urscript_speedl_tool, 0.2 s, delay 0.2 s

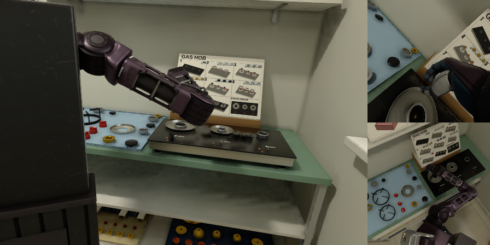R -29 291 1018, 0 99 12, 0 -12 99, 18, tips 12 24 104, 20 54 105, 6 55 105, -9 34 56, -18 33 50. Base. Camera 417, 2 33 94, 100 -6 0

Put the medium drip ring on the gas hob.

speedl(in_tool([0.155, -0.003, 0.005, 0.00, 0.08, -0.62]), a=5)
rq_move(198)
set_thumb([0.000, 0.000, 0.000])
set_index([0.000, 0.000, 0.000])
set_middle([0.000, 0.000, 0.000])
set_ring([0.000, 0.000, 0.000])
set_little([0.000, 0.000, 0.000])
set_base([0.000, 0.000, 0.00])
